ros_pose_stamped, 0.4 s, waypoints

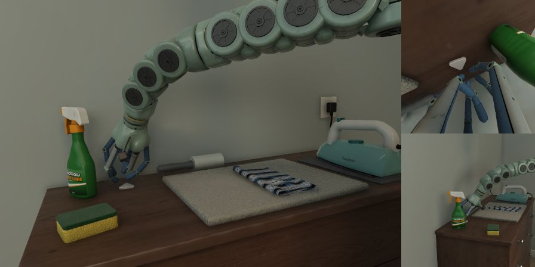R 725 435 25, 57 15 -81, 78 21 59, 45, tips 0 41 110, 15 -5 191, 13 19 191, -13 18 191, -15 -5 192. Camera -73 522 241, 92 -38 -13, -39 -92 -4
pose: {position: {x: 0.7254, y: 0.4353, z: 0.0245}, orientation: {x: 0.580, y: 0.753, z: 0.246, w: 0.191}}
gripper: {position: 0.0452}
thumb: {thumb_x: 0.0000, thumb_y: 0.0407, thumb_z: 0.1096}
index: {index_x: 0.0147, index_y: -0.0048, index_z: 0.1914}
middle: {middle_x: 0.0135, middle_y: 0.0185, middle_z: 0.1913}
ring: {ring_x: -0.0134, ring_y: 0.0185, ring_z: 0.1913}
little: {little_x: -0.0149, little_y: -0.0048, little_z: 0.1916}

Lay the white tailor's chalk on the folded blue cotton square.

pose: {position: {x: 0.7248, y: 0.4348, z: 0.0115}, orientation: {x: 0.583, y: 0.751, z: 0.243, w: 0.190}}
gripper: {position: 0.0447}
thumb: {thumb_x: 0.0000, thumb_y: 0.0397, thumb_z: 0.1072}
index: {index_x: 0.0153, index_y: -0.0050, index_z: 0.1919}
middle: {middle_x: 0.0134, middle_y: 0.0188, middle_z: 0.1917}
ring: {ring_x: -0.0134, ring_y: 0.0188, ring_z: 0.1917}
little: {little_x: -0.0154, little_y: -0.0050, little_z: 0.1921}
